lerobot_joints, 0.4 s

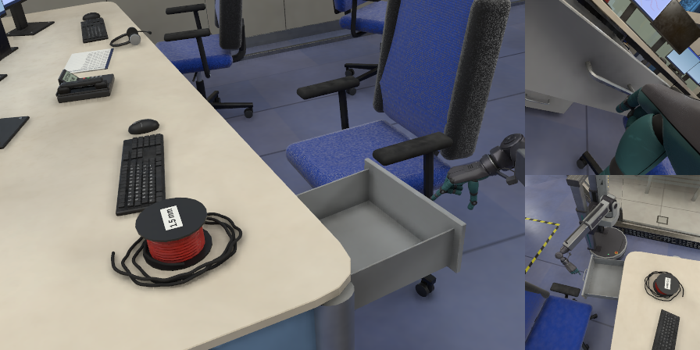R joints 112 80 260 53 -82 -97, -74 -727 612, 25 -11 -96, 88 -39 27, 64, tips 15 -10 122, 16 103 119, 6 36 87, -8 31 79, -18 32 70. Torso joints 405. Camera 774 372 1555, -21 -83 -52, -95 31 -9
{"j1.pos": 112.3, "j2.pos": 80.0, "j3.pos": 259.6, "j4.pos": 53.4, "j5.pos": -82.4, "j6.pos": -97.2, "grip.pos": 69, "thumb_x.pos": 15.0, "thumb_y.pos": -9.9, "thumb_z.pos": 122.1, "index_x.pos": 15.6, "index_y.pos": 103.3, "index_z.pos": 118.5, "middle_x.pos": 5.9, "middle_y.pos": 35.9, "middle_z.pos": 86.6, "ring_x.pos": -8.4, "ring_y.pos": 31.2, "ring_z.pos": 79.0, "little_x.pos": -17.7, "little_y.pos": 31.8, "little_z.pos": 70.5, "t1.pos": 405.0}

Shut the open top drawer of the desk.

{"j1.pos": 110.3, "j2.pos": 79.8, "j3.pos": 246.7, "j4.pos": 53.6, "j5.pos": -81.2, "j6.pos": -96.4, "grip.pos": 69, "thumb_x.pos": 14.8, "thumb_y.pos": -9.7, "thumb_z.pos": 122.1, "index_x.pos": 15.5, "index_y.pos": 103.7, "index_z.pos": 119.1, "middle_x.pos": 5.9, "middle_y.pos": 36.0, "middle_z.pos": 87.2, "ring_x.pos": -8.3, "ring_y.pos": 31.2, "ring_z.pos": 79.1, "little_x.pos": -17.6, "little_y.pos": 32.0, "little_z.pos": 70.9, "t1.pos": 405.0}
